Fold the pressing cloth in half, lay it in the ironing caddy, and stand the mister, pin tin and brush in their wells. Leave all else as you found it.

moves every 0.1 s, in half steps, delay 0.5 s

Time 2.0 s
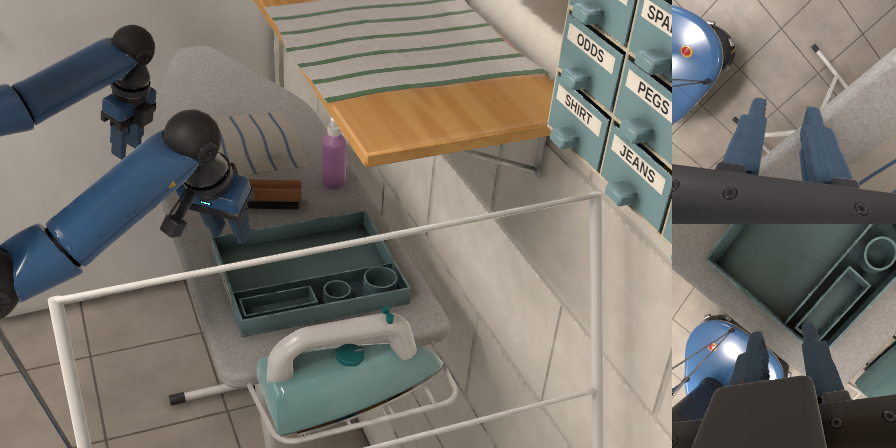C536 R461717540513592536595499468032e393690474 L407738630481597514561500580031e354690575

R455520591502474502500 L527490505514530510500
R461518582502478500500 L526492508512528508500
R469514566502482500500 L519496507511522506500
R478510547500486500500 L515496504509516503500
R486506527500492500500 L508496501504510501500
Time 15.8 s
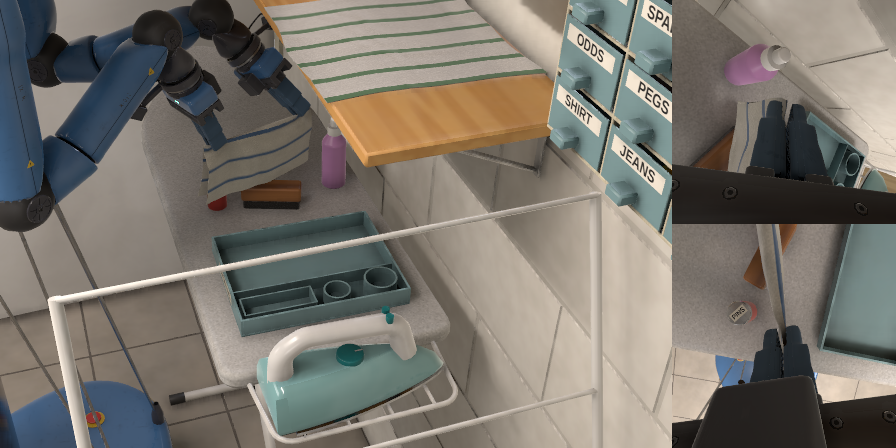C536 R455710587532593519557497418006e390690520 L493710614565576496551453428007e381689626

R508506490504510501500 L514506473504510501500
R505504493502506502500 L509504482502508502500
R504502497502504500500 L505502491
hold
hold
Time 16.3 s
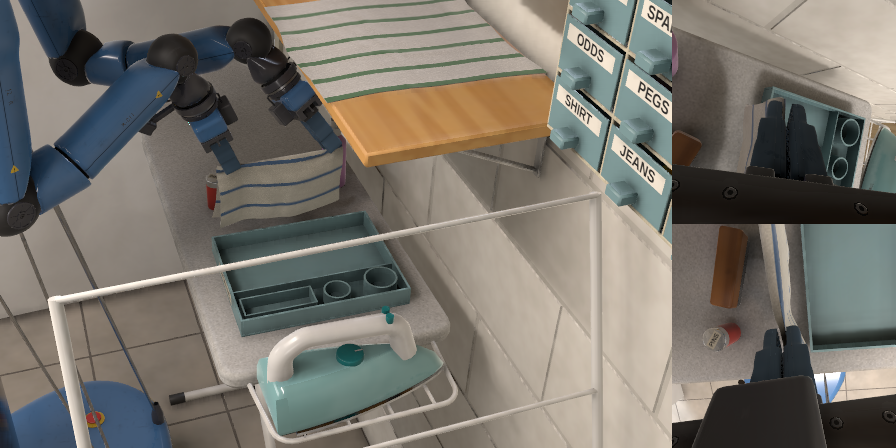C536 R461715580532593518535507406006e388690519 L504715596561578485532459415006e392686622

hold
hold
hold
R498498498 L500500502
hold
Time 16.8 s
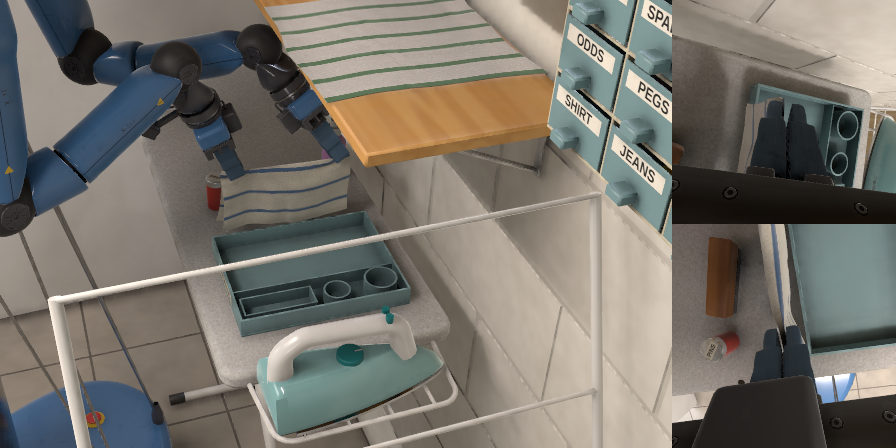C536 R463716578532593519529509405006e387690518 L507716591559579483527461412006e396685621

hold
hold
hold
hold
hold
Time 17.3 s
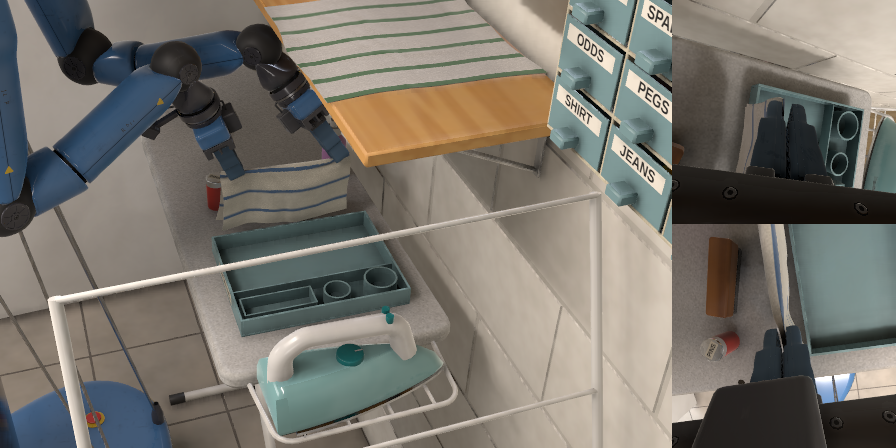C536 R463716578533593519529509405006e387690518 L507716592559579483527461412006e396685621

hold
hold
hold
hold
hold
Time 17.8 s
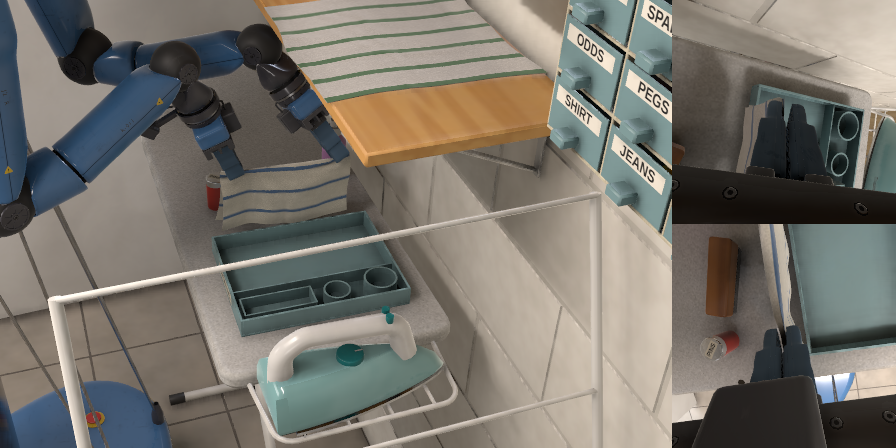C536 R463716578533593519529509405006e387690518 L507716592559579483527461412006e396685621

hold
R502522500 L500520500502500500500
R503544493 L503540495
R506546477 L508544478502498500500
R512538461 L514536461502498500500
R514534453 L514532451502500500500
R513534449 L514532451
R514534451500500500500 L514534453502500500500
R512536455 L512536455
R513534457 L513536457
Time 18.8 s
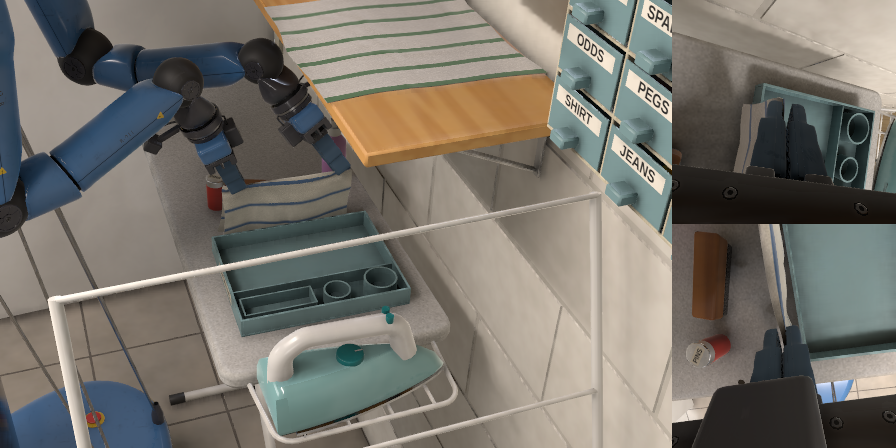C536 R464724575532593519529509405006e383689516 L508724589559579485528462412006e397684619

R511534459 L511534459500500502500
R510530466 L510528466
R507524472 L507524472
R506522475 L506520477
R506520477 L506518477
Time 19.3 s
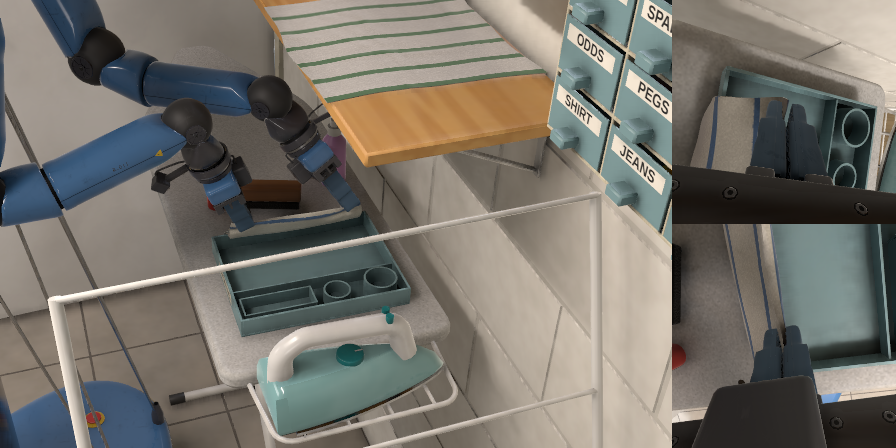C536 R468734562532593519529510405006e377688517 L512734576559579486528464411006e404680613

R506520477 L506520479502500500500
R508520478 L506520479
R506520479 L506520479
R505516481500500500508 L507518481500500500507
R502510487 L504510489
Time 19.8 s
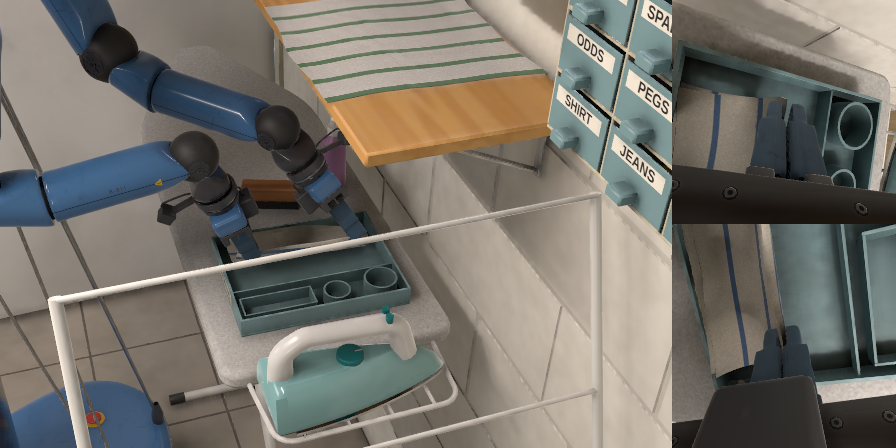C536 R470741554532593519529510405006e375688518 L514741568558580486528464411006e409677609

hold
hold
hold
hold
hold
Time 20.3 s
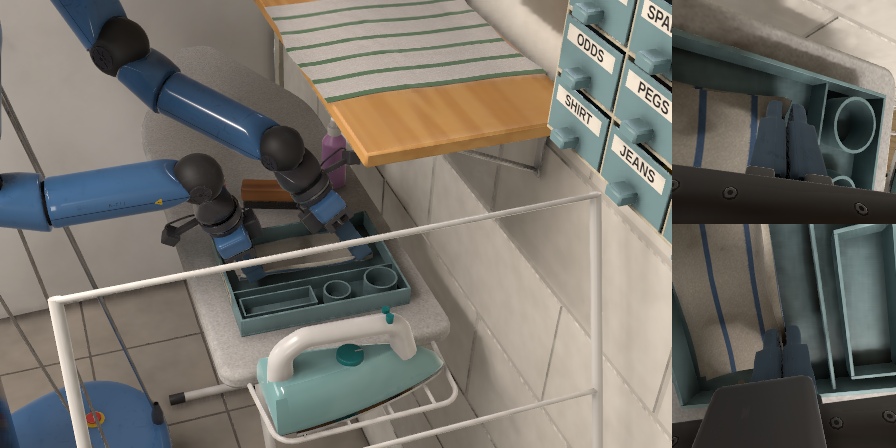C536 R472747547532593519529510405006e375688521 L516747561558580487528465411006e416671603

hold
R500480502 L499470504
R501460504 L495444515501496504500
R505452517500494500500 L484446547502490510500
R512454534498488498540 L475462579503482516500
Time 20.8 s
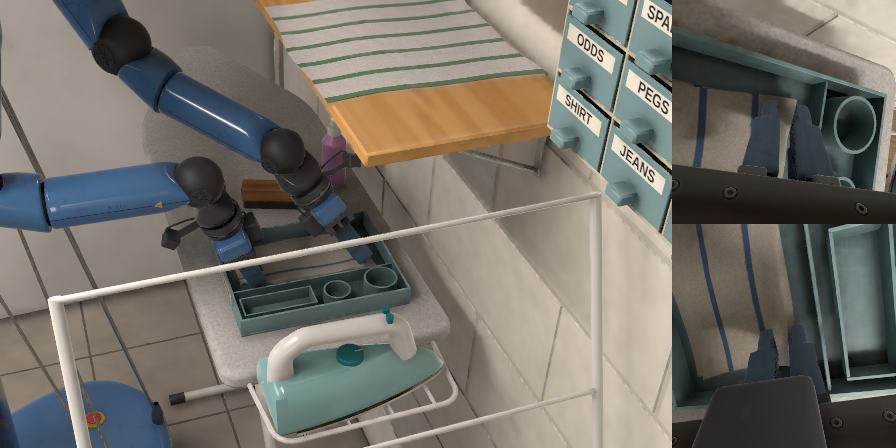C536 R472747547532593519529509405014e375688521 L516747562559580487528465411013e416671603

R519464550498486498540 L470480597501478520500
R525478561500486498540 L469492603499478520500
R525486565500484498540 L465502604499478520500
R525488565498484498540 L459504603498476523500
R524490565498484498539 L455504601498476523500
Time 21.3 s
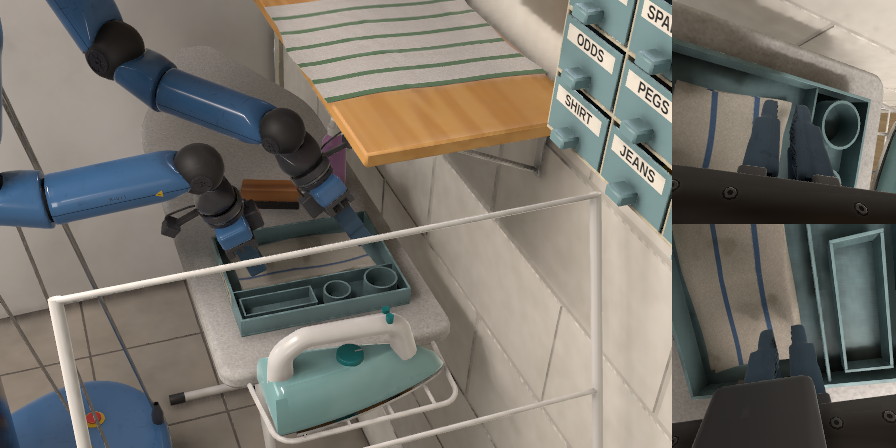C536 R473740549532593520531510405014e376688521 L515738566556582490532467411013e411675607

R522490567498484500500 L452504598496476521500
R522488567498484500500 L450506596494476521500
R524488567498484498500 L448506596494476521500
R524488567498484498500 L448508596494476521500
R524488569500484500500 L452506596492476522500
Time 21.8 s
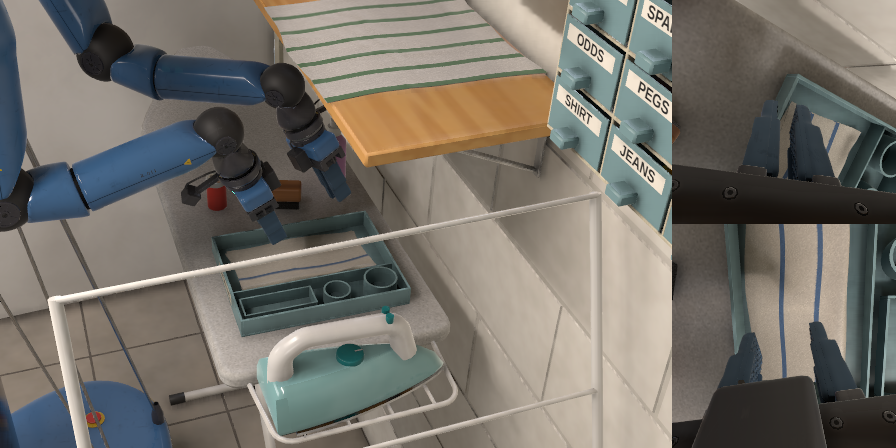C536 R480734567531593522546506411054e390690523 L504736596539592500558475422013e404682619

R524486569498484500500 L460504596489476520500
R524486569498484500500 L469502599489474520540
R526486569498484500500 L481500601487474520540
R526484569498482500500 L491498601485474519540
R527484570496482501500 L499496600485474517540
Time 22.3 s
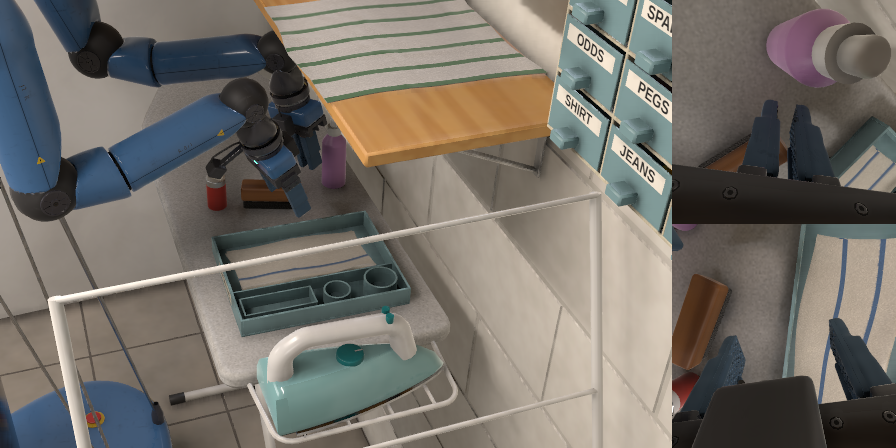C536 R486731585528593525559504419076e404690531 L491737622520598500577484439013e399684628

R528484568496484499500 L507494596485474517540
R527484562498486498500 L512492589486476515540
R522486555498486500500 L511492577488480510540
R515488540498490500500 L510494557489484508540
R511490527498492500500 L507494537493488505500
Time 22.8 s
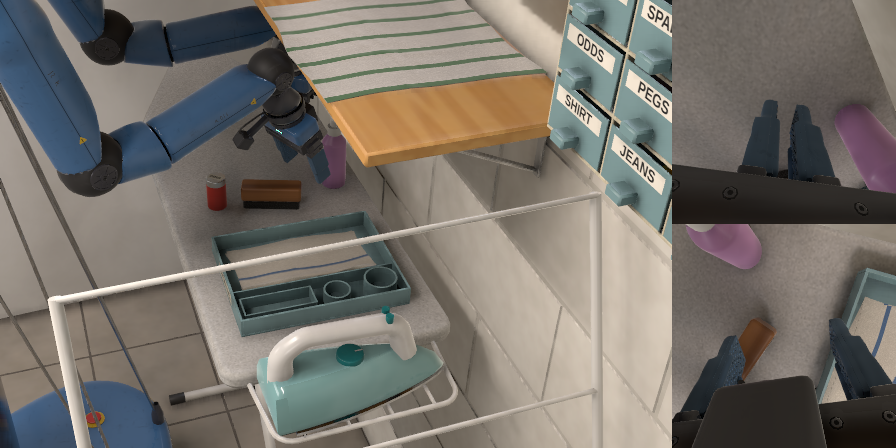C536 R493727605523594526571502429076e418685543 L485737650503599490592493461027e406680639

R504494513 L503494518
hold
hold
L500500498500500500500
hold
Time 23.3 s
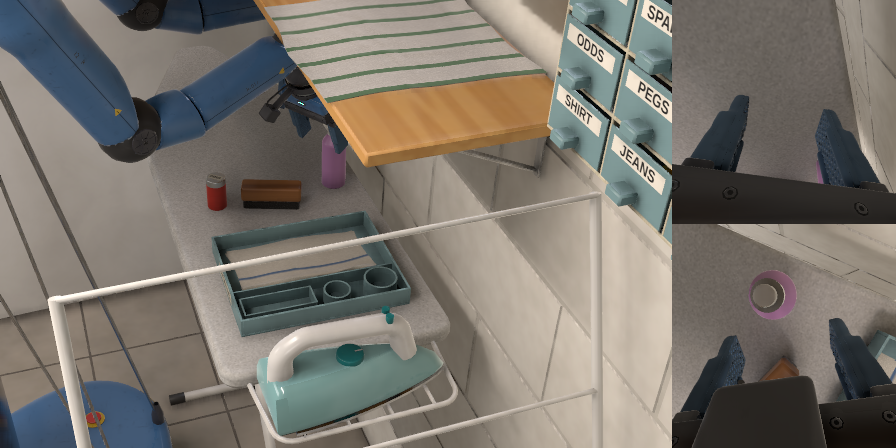C536 R499724619520595526579500439076e428679553 L488736671495597477598500480073e418670652

hold
hold
R513514516
R524528532
R527538538
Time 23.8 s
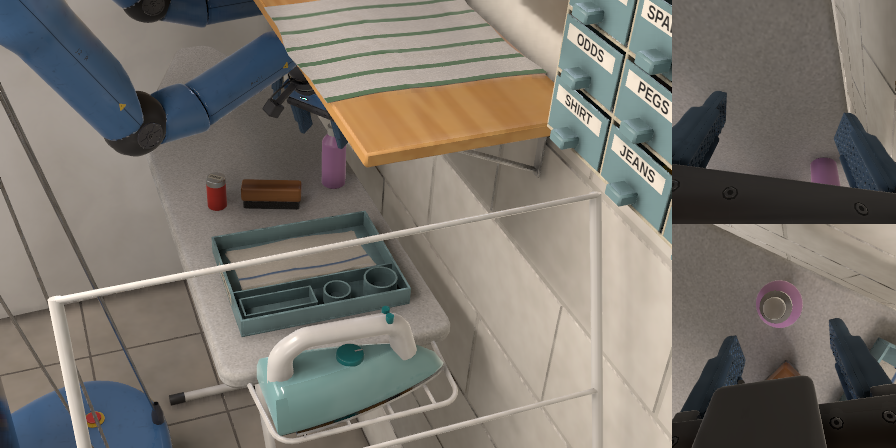C536 R500723620519595526580500440076e428679554 L488735672495597476598500481093e418670653

R522544533
R513536518
R503524508
R500514500
R498510498500500498460
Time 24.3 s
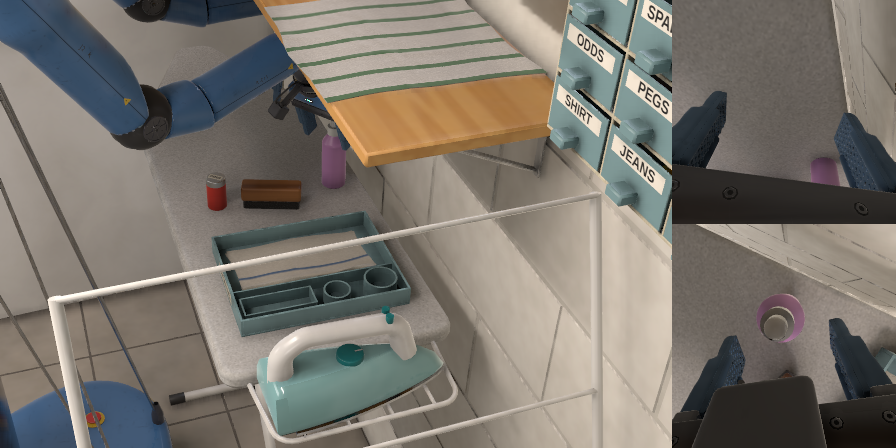C536 R503727625519595526580500440076e432675558 L488735672495597476598500481093e418670653

R500506500500500500460
R500504500500500500460
hold
R500500500500500500460
R498500500500500500460
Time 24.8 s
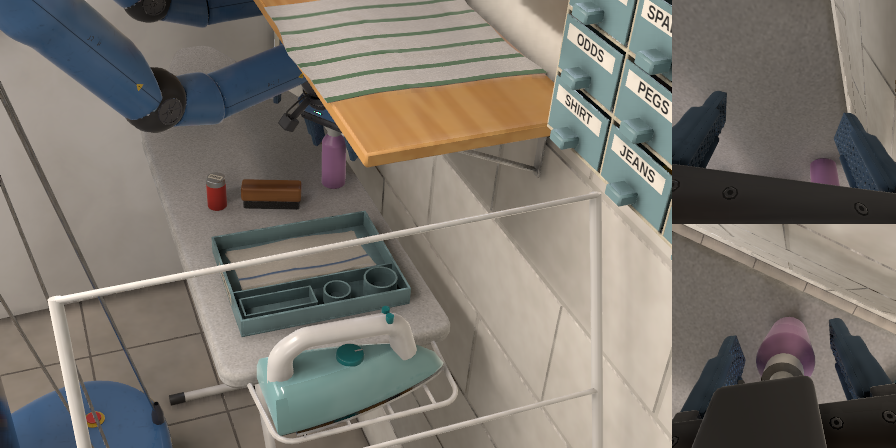C536 R506735629520595526580500440076e435673561 L488736672495597476598500481093e418670653

R498500500500500500490
R498500500500500500490
R500500500500500500490
hold
hold
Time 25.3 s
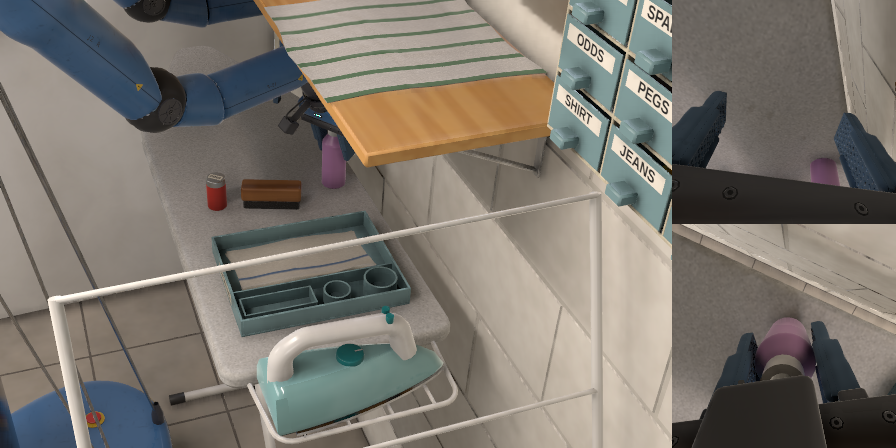C536 R506736629520595526580500440045e435672561 L488736672495597476598500481093e418670653

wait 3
R501468492500504500500
R502440479500508500500
R507442446500510500500
R511460411500514500500
R512476392500516500500
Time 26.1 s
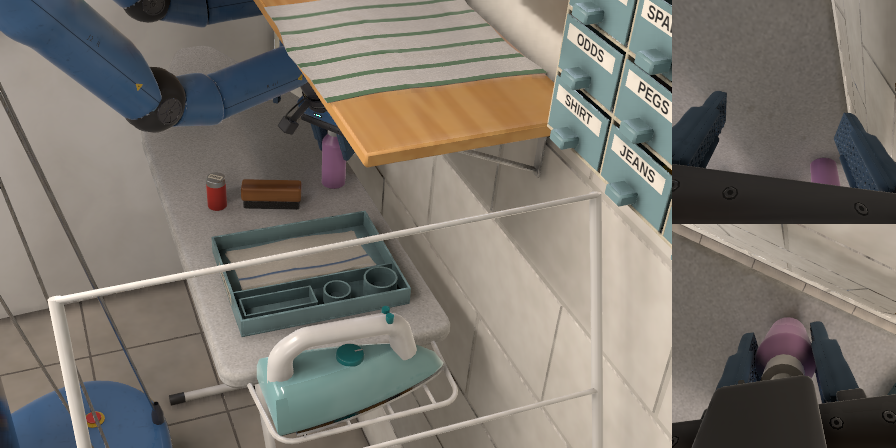C536 R506736629520595526580500440045e435672561 L488735672495597476598500481093e418670653

R515484390500516500500
R519490389500516500500
R522494391500516500500
R524498392500516500500
R528498392498516500500
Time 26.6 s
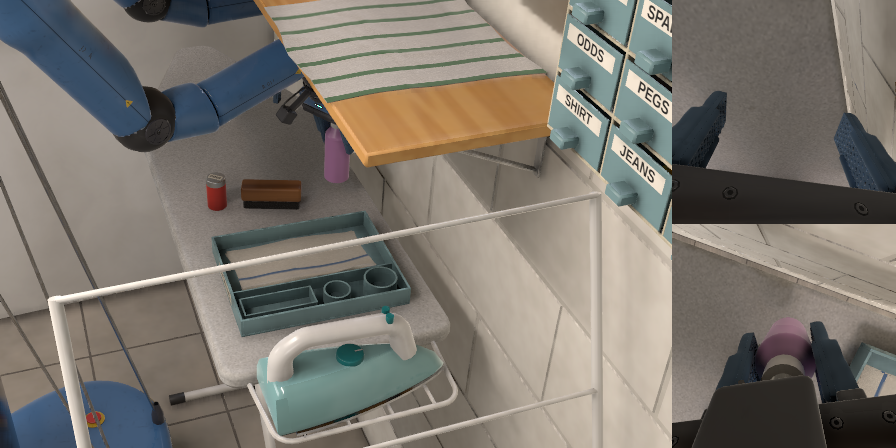C536 R508724611523595523573500431045e430679551 L488736672495597476598500481093e418670653

R532498393498518500500
R534500395500518500500
R536500394500516500500
R535498396500516500500
R528496406498514500500
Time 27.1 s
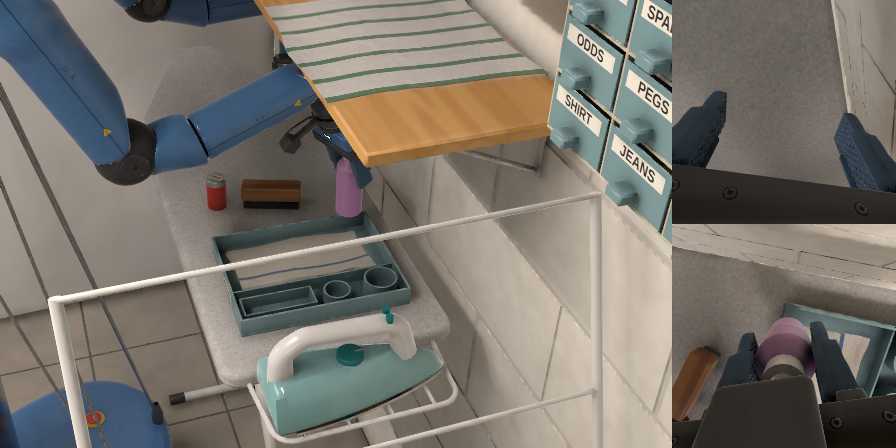C536 R513723584525595521563500422045e427683540 L488736672495597476598500481093e418670653

R519498422498512498500
R509508450500508498500
R504516477500504500500
R501512494
hold
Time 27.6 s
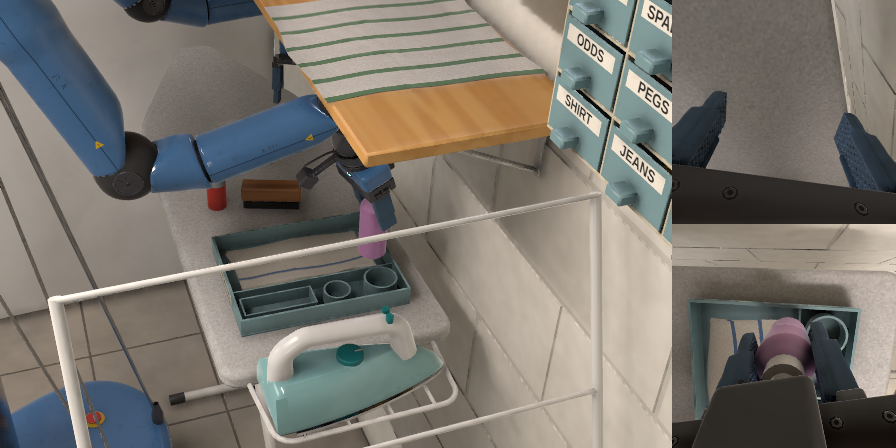C536 R523723555528595517550501413045e429683532 L488736672495597476598500481093e418670653

hold
hold
hold
R500502498
R502506500
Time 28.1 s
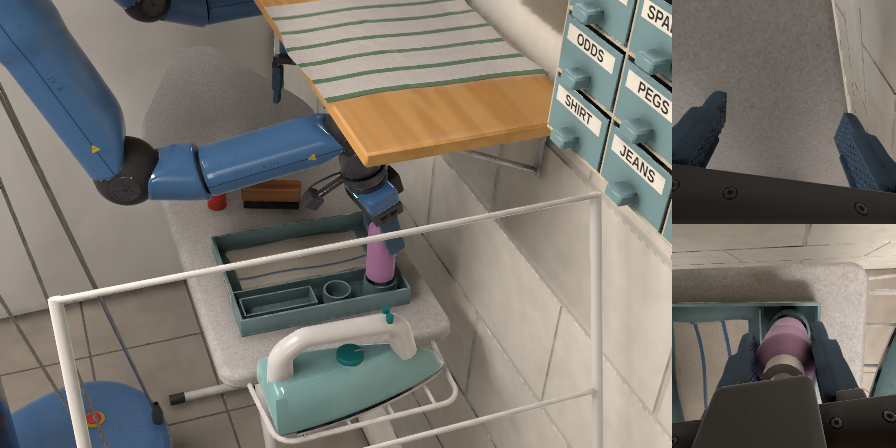C536 R525726546529595515545500411045e429683528 L488735672495597476598500481093e418670653

R502508500
R500508500
R500508500
R500508500
R500508500
R498508500
R498508500
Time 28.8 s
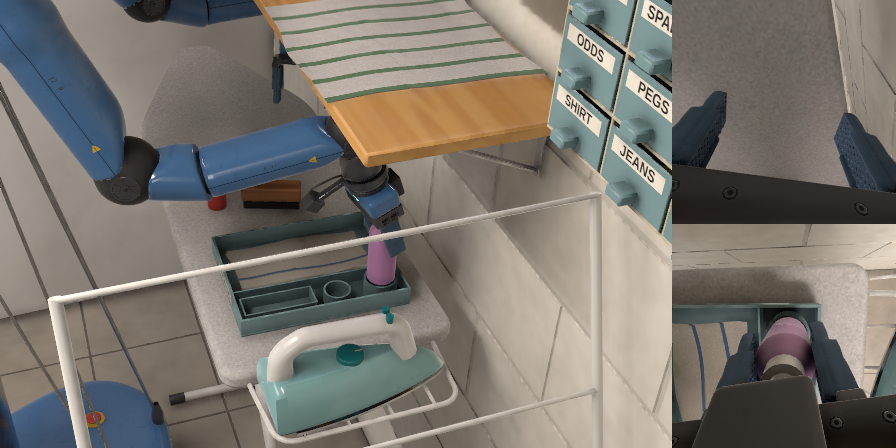C536 R525728546529595515545500411045e430683528 L488736672495597476598500481093e418670653

R498508500
R500508498
R500508498
R500506500
R498506500
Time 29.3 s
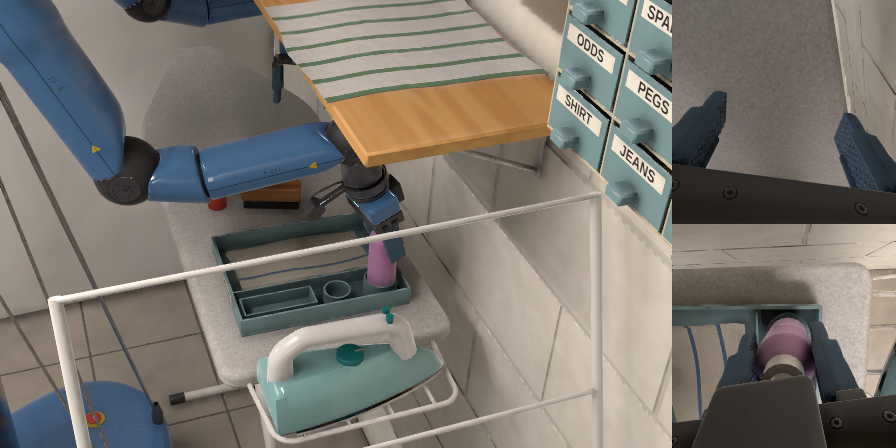C536 R525731546529595515545500411045e429683528 L488736672495597476598500481093e418670653

R498508500
R498508500
hold
R500500500
hold
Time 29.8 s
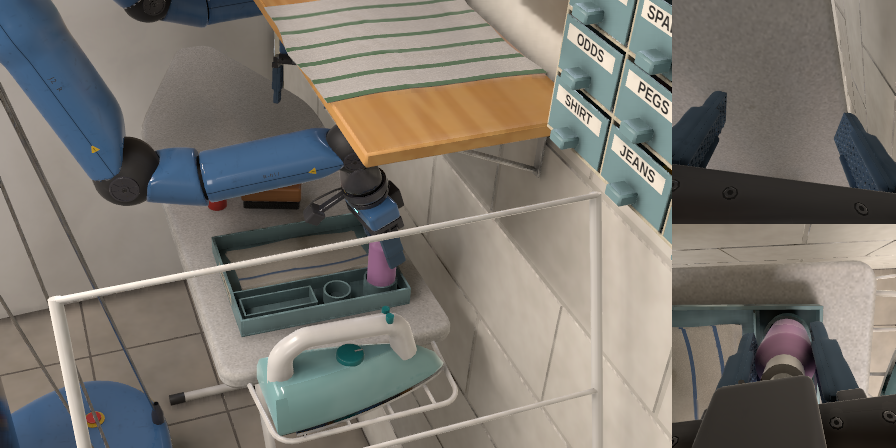C536 R525733546529595515545500411045e429683528 L488736672495597476598500481093e418670653

hold
R500500500500500500515
hold
hold
hold
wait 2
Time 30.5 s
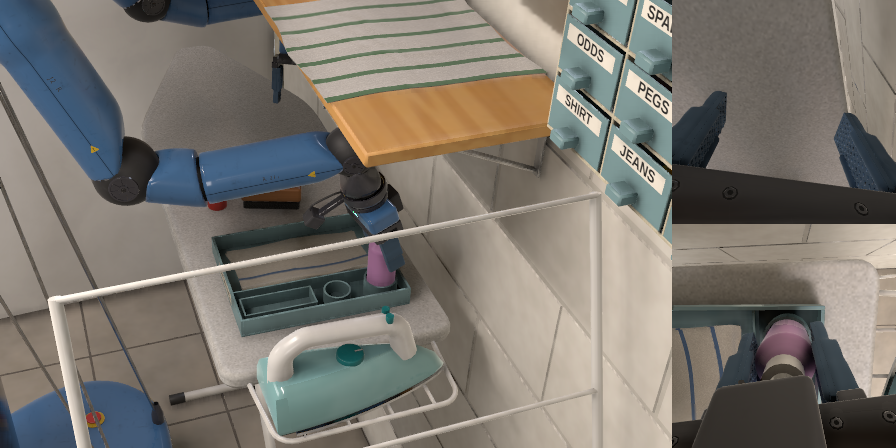C536 R525735546529595515545500411045e429683528 L488735672495597476598500481093e418670653

R487490494
R467472483
R441468476498500502500
R419478476497498505500
R406502484495496509500
R402530497494496511500
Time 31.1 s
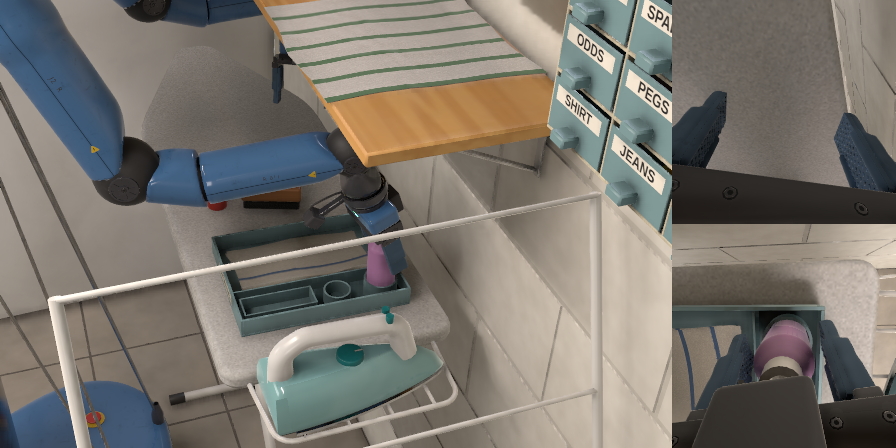C536 R525734546529595515545500411060e428684528 L488736672495597476598500481093e418670653

R405546515494494511500
R410542534495494509500
R416526553495496509500
R423510568495496509500
R430494577497496509500
